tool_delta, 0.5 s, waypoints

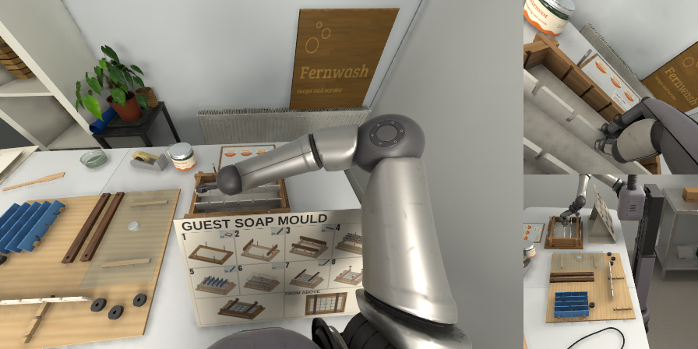R -81 480 360, -4 100 5, 8 -4 100, 0, tips 12 32 105, 20 42 105, 4 44 105, -8 36 47. Base. Head -6 49. Camera 564, 0 75 66, 100 0 0

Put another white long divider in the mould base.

R499499522500499500500t503516494i499496497m500492495r500500500 B500500500
